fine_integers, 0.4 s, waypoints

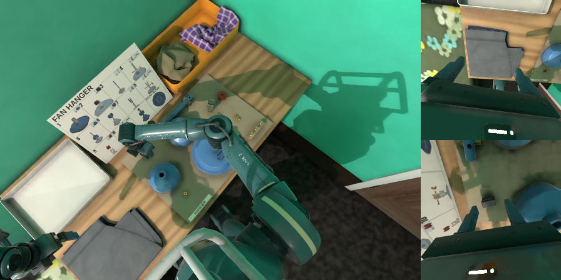R 554 -60 80, 0 1 -100, -94 -35 0, 58. L 406 304 274, 0 0 -100, 0 -100 0, 110. Base. Camera 181 -88 1059, 22 -20 -95, -66 -75 0
55384,-5993,7958,-25770,17852,76,5826,40592,30380,27439,-31413,-10,-8,11000,0,0,0

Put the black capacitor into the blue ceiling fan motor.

55822,-4901,3539,-25862,17706,77,5826,40589,30381,27429,-31419,-14,-4,11000,4,11,0
